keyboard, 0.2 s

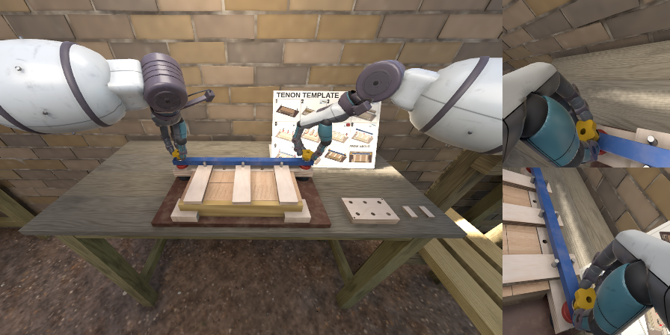R 188 292 473, 0 100 -1, -76 1 65, 25, tips 22 35 153, 30 82 154, 6 79 154. L -239 291 477, -1 100 -1, 65 0 -76, 28, tips 22 -36 153, 30 -83 154, 6 -85 154. Camera 419, 0 60 80, 100 0 0

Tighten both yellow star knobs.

R> a1 f1 e16 x15 middle 0 -1 1 L> f1 e16 x16 thumb 1 -6 -2 index 0 4 -1 middle 0 2 -1
